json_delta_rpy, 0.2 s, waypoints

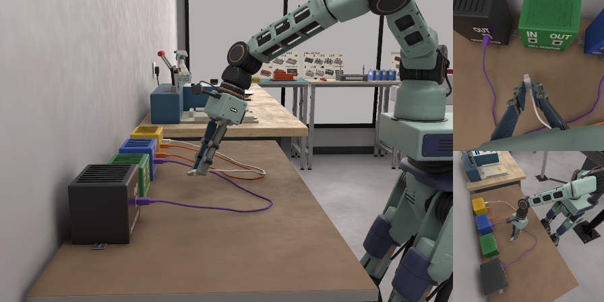R 625 150 945, 39 17 -91, 40 -91 0, 16. Base. Camera 607 1280 1244, -4 -97 -23, -100 4 0

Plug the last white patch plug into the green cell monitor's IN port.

{"arm": {"position": {"x": 21.8, "y": 10.6, "z": 1.0}, "rotation": {"roll": 0.0, "pitch": 0.0, "yaw": -9.0}, "grip": 0.00}, "base": {"forward": -0.1, "left": 0.0, "turn_left": 0.0}}
